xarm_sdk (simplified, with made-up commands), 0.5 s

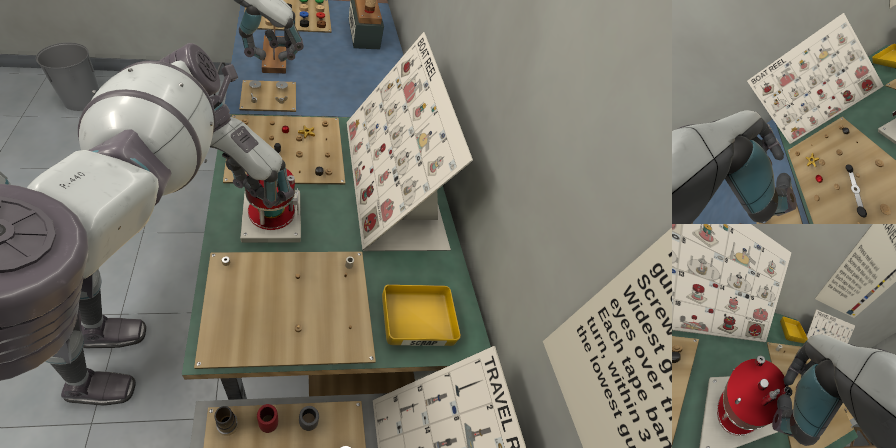R 588 -46 107, 0 -1 -100, 81 -59 1, 8, tips 24 38 133, 26 78 135, 9 54 92. L 607 305 188, 0 -1 -100, -100 0 0, 13, tips 24 -35 134, 26 -81 135, 9 -54 93. Base. Camera 643 -603 728, 11 62 -78, 99 -7 8
right.set_servo_cartesian([588.4, -46.0, 106.6, 179.7, 0.2, 54.1])
right.set_gripper_position(54)
right.move_thumb(24.1, 38.1, 133.3)
right.move_index(26.2, 78.3, 134.8)
right.move_middle(8.8, 54.0, 92.0)
left.set_servo_cartesian([606.7, 305.0, 187.9, 179.9, -0.4, -90.2])
left.set_gripper_position(92)
left.move_thumb(23.8, -34.6, 133.5)
left.move_index(26.0, -81.5, 135.4)
left.move_middle(8.8, -54.3, 92.6)
base.move(0.0, 0.0, 0.0)

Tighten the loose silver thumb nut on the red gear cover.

right.set_servo_cartesian([591.3, -45.4, 106.5, 180.1, 0.1, 112.0])
right.set_gripper_position(53)
right.move_thumb(24.1, 37.8, 132.9)
right.move_index(26.6, 77.8, 134.9)
right.move_middle(8.8, 53.6, 91.6)
left.set_servo_cartesian([606.4, 304.2, 188.2, 179.9, -0.3, -90.2])
left.set_gripper_position(95)
left.move_thumb(23.6, -33.9, 133.4)
left.move_index(25.5, -82.0, 135.2)
left.move_middle(8.8, -54.3, 91.8)
